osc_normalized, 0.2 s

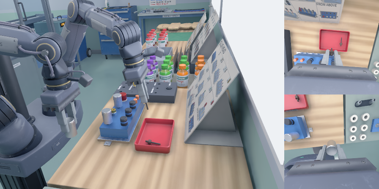R 361 -232 122, 0 0 -100, -3 -100 0, 33. L 542 -36 116, 19 0 -98, 0 -100 0, 15. Base. Camera 720 -724 475, -23 87 -44, 97 23 -7

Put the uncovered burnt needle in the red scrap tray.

[0.000, -0.002, 0.000, 0.000, 0.000, 0.000, 1.00, 0.190, -0.057, -0.154, -0.006, -0.066, 0.000, 0.77, 0.000, 0.000, 0.000]
